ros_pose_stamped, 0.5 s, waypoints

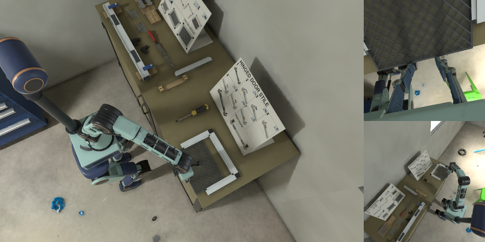R 335 -392 21, -2 1 -100, 0 -100 -1, 60. Base. Camera 235 -600 1355, 16 33 -93, 88 -47 -1
pose: {position: {x: 0.3352, y: -0.3923, z: 0.0207}, orientation: {x: -1.000, y: 0.002, z: 0.011, w: 0.004}}
gripper: {position: 0.0600}
base: {forward: 0.0000, left: 0.0000, turn_left: 0.000}

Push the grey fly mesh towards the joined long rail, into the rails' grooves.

pose: {position: {x: 0.3426, y: -0.3933, z: 0.0180}, orientation: {x: -0.999, y: 0.000, z: 0.037, w: 0.007}}
gripper: {position: 0.0642}
base: {forward: -0.0007, left: 0.0001, turn_left: -0.001}
